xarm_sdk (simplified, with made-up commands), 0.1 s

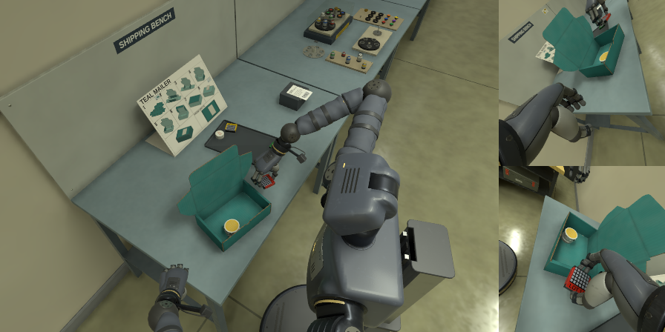R 325 -352 123, -1 -1 -100, 74 67 -1, 46, tips 16 16 124, 23 77 125, 6 77 125, -10 43 56, -22 42 51. L 501 111 133, 14 -14 -98, -18 97 -17, 40, tips 14 -19 124, 21 -74 126, 4 -74 125, -13 -75 121, -27 -77 109. Base. Camera 214 411 1152, 14 -62 -77, -98 -22 -1
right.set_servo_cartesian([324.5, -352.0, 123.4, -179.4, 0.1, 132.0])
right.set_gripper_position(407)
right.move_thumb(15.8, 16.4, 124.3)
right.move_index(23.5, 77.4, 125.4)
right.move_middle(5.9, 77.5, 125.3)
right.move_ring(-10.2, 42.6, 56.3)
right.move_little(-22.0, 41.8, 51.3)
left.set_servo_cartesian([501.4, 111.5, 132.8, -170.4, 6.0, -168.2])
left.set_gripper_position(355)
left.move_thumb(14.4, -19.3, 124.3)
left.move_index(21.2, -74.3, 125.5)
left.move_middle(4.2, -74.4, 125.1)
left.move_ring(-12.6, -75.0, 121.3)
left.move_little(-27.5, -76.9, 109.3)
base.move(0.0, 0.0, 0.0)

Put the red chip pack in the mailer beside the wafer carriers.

right.set_servo_cartesian([351.4, -313.8, 123.2, -180.0, -0.2, 140.2])
right.set_gripper_position(276)
right.move_thumb(16.8, 33.0, 121.8)
right.move_index(22.8, 69.0, 124.3)
right.move_middle(5.5, 68.8, 123.4)
right.move_ring(-10.2, 42.7, 56.2)
right.move_little(-21.6, 41.9, 51.3)
left.set_servo_cartesian([501.8, 111.4, 132.6, -170.4, 6.0, -168.2])
left.set_gripper_position(352)
left.move_thumb(14.5, -19.1, 124.3)
left.move_index(21.1, -73.7, 125.5)
left.move_middle(4.2, -73.8, 125.0)
left.move_ring(-12.6, -75.1, 121.3)
left.move_little(-27.5, -77.1, 109.3)
